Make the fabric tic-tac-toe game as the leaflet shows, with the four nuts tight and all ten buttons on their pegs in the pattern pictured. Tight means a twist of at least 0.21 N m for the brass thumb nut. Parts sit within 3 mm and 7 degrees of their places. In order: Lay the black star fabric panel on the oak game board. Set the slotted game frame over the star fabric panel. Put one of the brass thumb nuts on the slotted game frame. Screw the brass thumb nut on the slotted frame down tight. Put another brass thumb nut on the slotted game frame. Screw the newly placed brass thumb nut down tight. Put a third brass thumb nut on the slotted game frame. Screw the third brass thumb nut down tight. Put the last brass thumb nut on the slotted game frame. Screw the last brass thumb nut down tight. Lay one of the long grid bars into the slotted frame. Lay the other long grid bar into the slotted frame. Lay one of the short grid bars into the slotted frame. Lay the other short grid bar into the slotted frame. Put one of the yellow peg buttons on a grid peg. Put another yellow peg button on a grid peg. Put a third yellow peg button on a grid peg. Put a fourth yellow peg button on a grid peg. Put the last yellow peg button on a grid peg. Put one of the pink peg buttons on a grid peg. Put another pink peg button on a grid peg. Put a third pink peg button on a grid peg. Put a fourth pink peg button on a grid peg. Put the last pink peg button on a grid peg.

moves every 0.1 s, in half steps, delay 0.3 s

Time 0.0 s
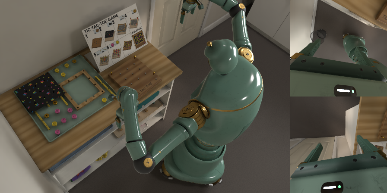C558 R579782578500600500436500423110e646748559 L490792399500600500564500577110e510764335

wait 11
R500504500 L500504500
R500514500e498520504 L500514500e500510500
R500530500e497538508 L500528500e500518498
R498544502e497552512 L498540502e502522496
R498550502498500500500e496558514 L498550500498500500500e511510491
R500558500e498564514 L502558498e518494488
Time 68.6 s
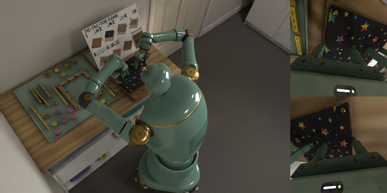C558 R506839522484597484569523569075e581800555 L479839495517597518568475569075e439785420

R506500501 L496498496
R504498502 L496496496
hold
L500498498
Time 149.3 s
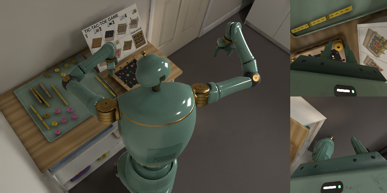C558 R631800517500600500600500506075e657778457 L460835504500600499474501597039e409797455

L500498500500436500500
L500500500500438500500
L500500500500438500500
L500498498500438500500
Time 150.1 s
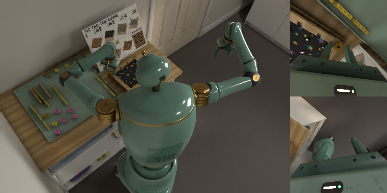C558 R631800517500600500600500506075e657778457 L460835504500600499407500537039e407789455

L500500498500438500500
L498500498500438500500
L498498500500436500500
L500498500500436500500
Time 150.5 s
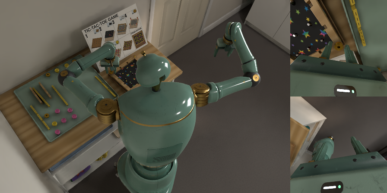C558 R631800517500600500600500506075e657778457 L460835504501600500400501491039e407786455

L500498500500438500500
L500500500500438500500
L500498500500436500500
L502498500498436500500
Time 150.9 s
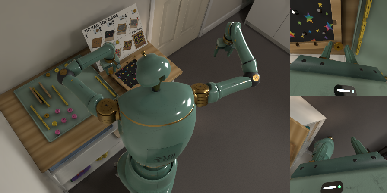C558 R631800517500600500600500506075e657778457 L460835504501600500415501447039e406782455

L502498498498438500500
L500500498500438500500
L498498498500438500500
L498498498500452500500
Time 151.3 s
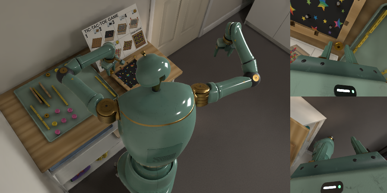C558 R631800517500600500600500506075e657778457 L460835504501600500448501415039e406779455

L500498500500476500500
hold
L500500500500500500500
hold
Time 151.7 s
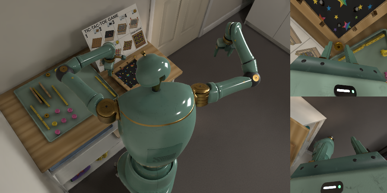C558 R631800517500600500600500506075e657778457 L460835504501600501488501401039e407776455

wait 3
L500498498500500500496
hold
L500498498500500500496
hold
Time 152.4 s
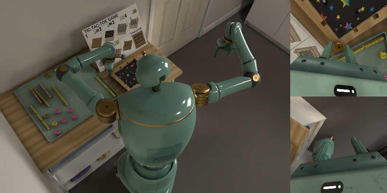C558 R631800517500600500600500506075e657778457 L460835504501600500490501400038e407776455

L500500500500500500496
hold
L500500498500500500496
L500498498
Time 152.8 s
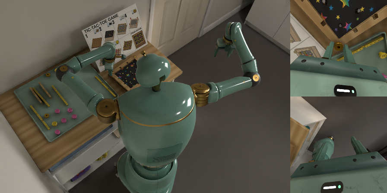C558 R631800517500600500600500506075e657778457 L460835504501600500490500400027e407776455

L500498500500500500496
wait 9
L500498498
hold
hold
hold
hold
hold
hold
hold
L500498498500518500500
L500498498500550500500
L500498498502572500500
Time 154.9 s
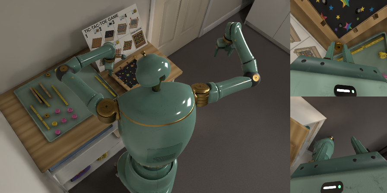C558 R631800517500600500600500506075e657778457 L460835504501600500490500400025e407776455

L500498498502580500500
L500498500500582500500
L500498500500582500500
L500498500502580500500
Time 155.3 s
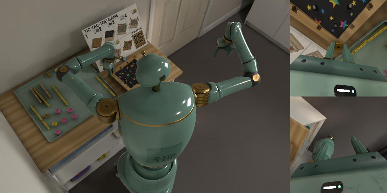C558 R631800517500600500600500506075e657778457 L460835504501600500461500408025e406778455

L500498500502580500500
L500498500500582498500
L500498498500582498500
L500498498502582500500
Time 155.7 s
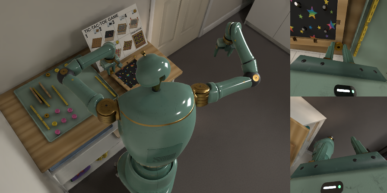C558 R631800517500600500600500506075e657778457 L460835504501600500416500446025e407783455

L500498498502582500500
L500498498500582500500
L500498498500580500500
L500498498500580500500
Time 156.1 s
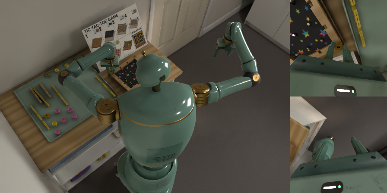C558 R631800517500600500600500506075e657778457 L460835504501600499400501503025e407787455

L500498498500582500500
L500498500500582500500
L500498500500582500500
L500498500502582500500
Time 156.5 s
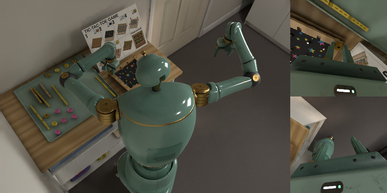C558 R631800517500600500600500506075e657778457 L460836504500600499419501558025e408791455

L500500498502582498500
L500500498500580498500
L500500498500562500500
L500500498500532500500
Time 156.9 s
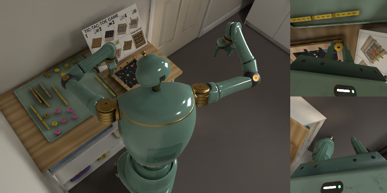C558 R631800517500600500600500506075e657778457 L460836504500600499466500594025e409796455

hold
hold
L500498498500500500515
hold
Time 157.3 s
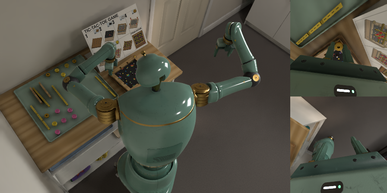C558 R631800517500600500600500506075e657778457 L460836504500600500509500600025e410800455

hold
L500500500
hold
hold
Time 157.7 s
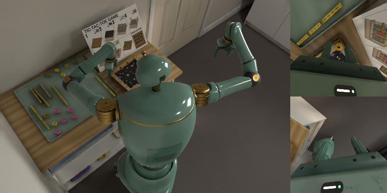C558 R631800517500600500600500506075e657778457 L460835504500600500510500600040e410800455

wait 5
L500498498500486500500
L500498498500462500500
L498498500500444500500
L498500500500436500500
L500498500500436500500
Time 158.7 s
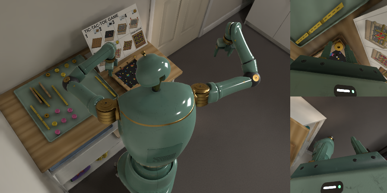C558 R631800517500600500600500506075e657778457 L460836504500600500502500600040e410799455

L502498498500438500500
L500498498500438500500
L500500498500436500500
L500498500500436500500
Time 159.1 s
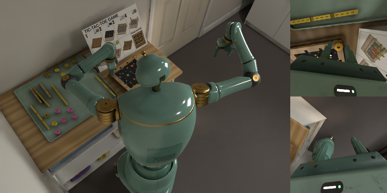C558 R631800517500600500600500506075e657778457 L460836504500600500458500591040e409795455

L500498500500438500500
L498498500500438500500
L500498498500436498500
L500500498500436498500
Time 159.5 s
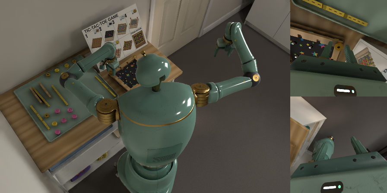C558 R631800517500600500600500506075e657778457 L460835504500600500422500562040e408791455

L500500500500438500500
L500498500500438500500
L500498500500438500500
L500498498500438500500
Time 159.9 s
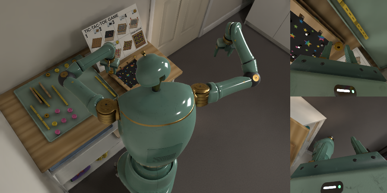C558 R631800517500600500600500506075e657778457 L460836504501600500402501520040e407788455

L500500498500436500500
L500498500500436500500
L498498500500438500500
L500498500500438500500
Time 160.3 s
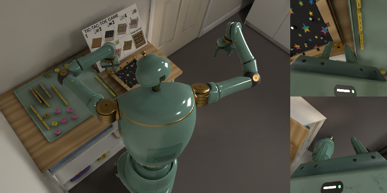C558 R631800517500600500600500506075e657778457 L460836504501600500403501475040e407784455

L500498498500436500500
L500498498498436500500
L500500498498438500500
L500500500500438500500
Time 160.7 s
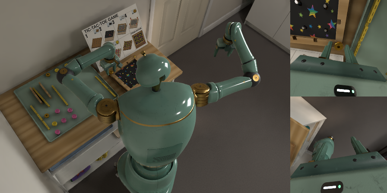C558 R631800517500600500600500506075e657778457 L460835504501600501425501434040e406781455

L500498500500436500500
L500498498500436500500
L500498498500452500500
L500500500500476500500
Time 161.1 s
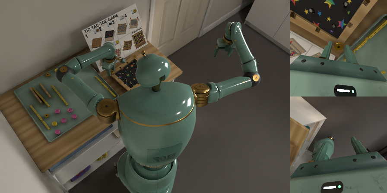C558 R631800517500600500600500506075e657778457 L460836504501600500463501407040e407778455

hold
hold
L500498498
hold
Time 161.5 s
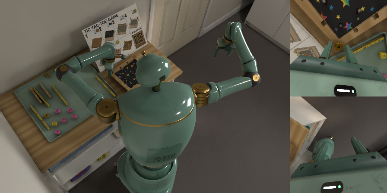C558 R631800517500600500600500506075e657778457 L460836504501600501491501400040e407775455

hold
hold
L500500498500500500496
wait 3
L500498500500500500496
hold
L500498500500500500496
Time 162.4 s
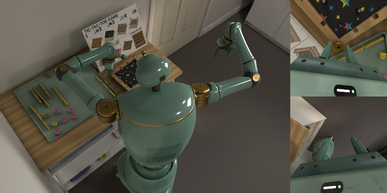C558 R631800517500600500600500506075e657778457 L460836504501600500491500400036e407775455

hold
L500500498500500500496
hold
L500500498500500500496
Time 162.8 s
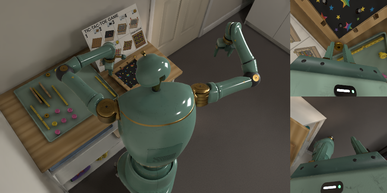C558 R631800517500600500600500506075e657778457 L460836504501600500491500400028e407775455

hold
hold
hold
hold
hold
L500498500
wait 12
L500498500500518500500
L500498500500550500500
L500500498502574500500
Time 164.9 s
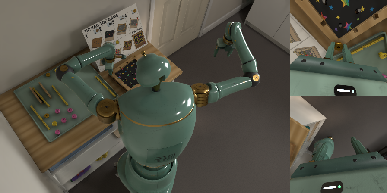C558 R631800517500600500600500506075e657778457 L460836504501600500491500400025e407775455

L500500498502582500500
L500500498500582500500
L500500498500582500500
L500498498500582500500
